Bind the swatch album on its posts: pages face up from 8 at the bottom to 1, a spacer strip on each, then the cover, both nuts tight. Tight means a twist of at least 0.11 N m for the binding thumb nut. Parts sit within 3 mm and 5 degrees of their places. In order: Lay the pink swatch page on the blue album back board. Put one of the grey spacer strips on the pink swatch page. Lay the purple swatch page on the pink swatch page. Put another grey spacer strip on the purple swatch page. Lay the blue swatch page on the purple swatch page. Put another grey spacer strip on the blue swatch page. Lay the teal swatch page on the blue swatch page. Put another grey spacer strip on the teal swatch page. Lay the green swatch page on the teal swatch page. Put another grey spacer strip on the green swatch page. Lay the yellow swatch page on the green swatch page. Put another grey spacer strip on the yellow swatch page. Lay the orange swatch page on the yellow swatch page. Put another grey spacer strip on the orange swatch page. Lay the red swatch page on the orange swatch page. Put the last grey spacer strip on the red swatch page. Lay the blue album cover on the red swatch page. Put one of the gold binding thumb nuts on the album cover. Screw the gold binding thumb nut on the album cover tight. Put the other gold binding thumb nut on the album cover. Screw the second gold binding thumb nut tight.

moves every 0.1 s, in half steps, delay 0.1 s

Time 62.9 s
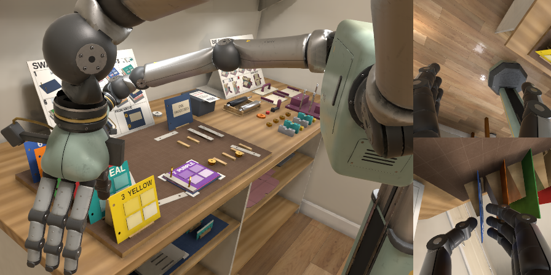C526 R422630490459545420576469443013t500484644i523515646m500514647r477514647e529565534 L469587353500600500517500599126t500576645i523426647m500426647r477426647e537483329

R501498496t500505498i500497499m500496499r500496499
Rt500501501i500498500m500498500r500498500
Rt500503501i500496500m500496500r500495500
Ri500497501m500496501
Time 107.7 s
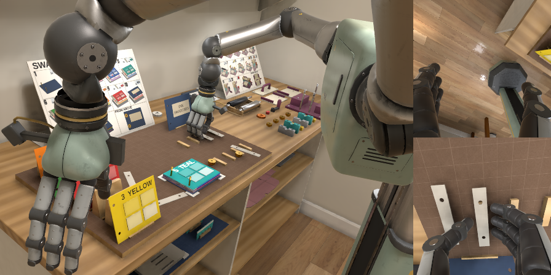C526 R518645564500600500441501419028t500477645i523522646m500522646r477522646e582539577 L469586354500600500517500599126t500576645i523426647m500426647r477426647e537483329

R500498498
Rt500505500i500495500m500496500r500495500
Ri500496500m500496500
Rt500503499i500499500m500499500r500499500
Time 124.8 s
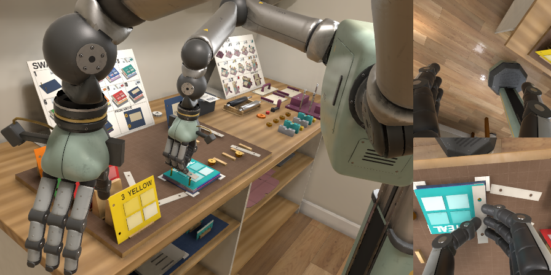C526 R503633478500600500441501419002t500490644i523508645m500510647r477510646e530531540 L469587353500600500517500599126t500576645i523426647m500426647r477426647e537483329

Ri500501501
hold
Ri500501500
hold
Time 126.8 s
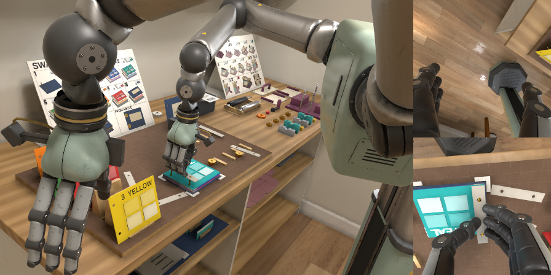C526 R503635478501600499441500419002t500489644i523510646m500509647r477509646e530533540 L469587353500600500517500599126t500576645i523426647m500426647r477426647e537483329

R503508503
R504514501
R502516500
R502518500t500505498
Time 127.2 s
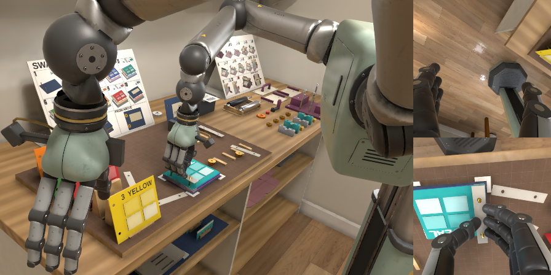C526 R503637479501600499441500419002t500489644i523510646m500509647r477509646e530534540 L469587353500600500517500599126t500576645i523426647m500426647r477426647e537483329

R503524503t500507497i500498499m500496499r500498499
R503526503t500510496i500498499m500495499r500497499
R503528505t500511495i500498499
Rt500507497i500501500m500498500r500500501
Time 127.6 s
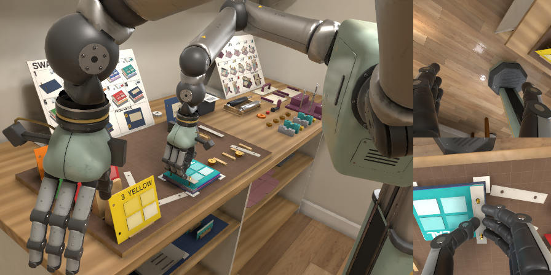C526 R503638478500600499441499419002t500488645i523508645m500508645r477508645e529535540 L470586353500600500517500599126t500576645i523426647m500426647r477426647e536483329

Rt500498500i500505501m500505501r500502500
Rt500493501i500508502m500509501r500505500
Rt500492502m500508501
Rt500494501
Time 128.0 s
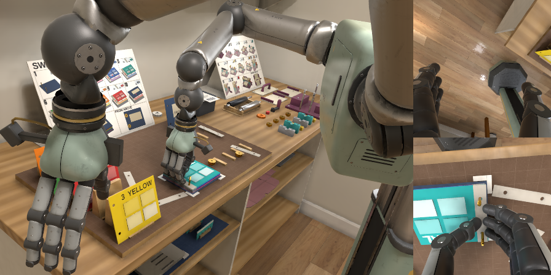C526 R503642479501600499441500419003t500489644i523511646m500510646r477511646e529537540 L469587354500600500517500599126t500576645i523426647m500426647r477426647e537483329

hold
Ri500501500m500501500
R502498500t500499500
R504490501
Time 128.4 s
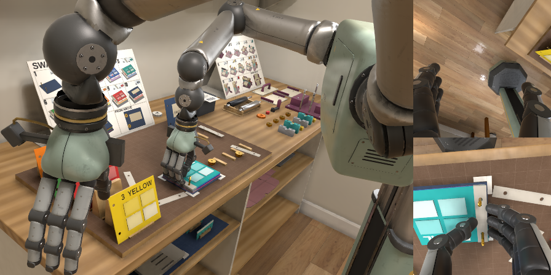C526 R503641479501600499441500419014t500483645i523515647m500515647r477515646e529537540 L469587353500600500517500599126t500576645i523426647m500426647r477426647e537483329

R502480500498498501500
R493464504493490504500
R475452508487480511500e527472533
R448452512474462522500e548480557
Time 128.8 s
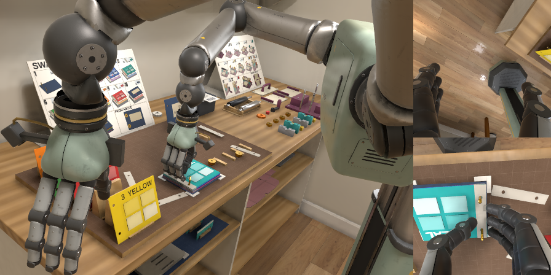C526 R502637479500600497444497417015t500483645i523515647m500515646r477515646e531535542 L469587353500600500517500599126t500576645i523426647m500426647r477426647e537483329

R421456518463442532500e566500576
R402464523460432544500e569518573
R389472524459428556500e563532561
R389480522461430565500e549544543
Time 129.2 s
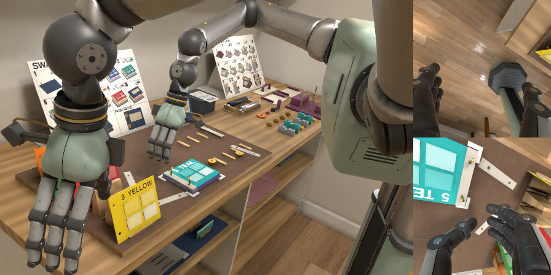C526 R485627481484594470483467407015t500483645i523515647m500516646r477515646e543533556 L469586353500600500517500599126t500576645i523426647m500426647r477426647e537483329

R390482520464436569500e527548525
R392490519469444575500e505558505
R393498515473452578500e489566487
R413508503480466565500
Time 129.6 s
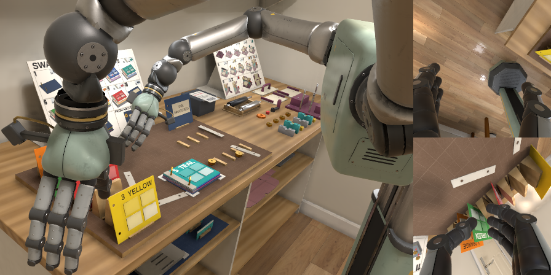C526 R460623485465567435549453426015t500483645i523515647m500516646r477516646e549543562 L469586354500600500517500599126t500576645i523426647m500426647r477426647e537483329

R432516491486476550500
R461518484491488529500
R485516484
R497506489
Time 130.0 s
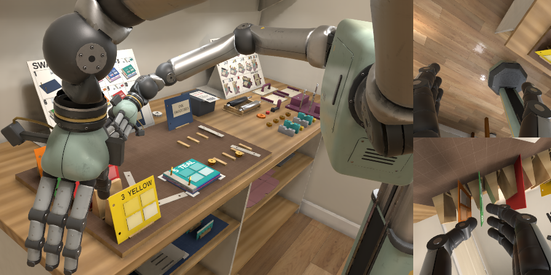C526 R444626484459545421576469443015t500483645i523515647m500516646r477516646e544555556 L469587354500600500517500599126t500576645i523426647m500426647r477426647e537483329

hold
hold
hold
R499502496
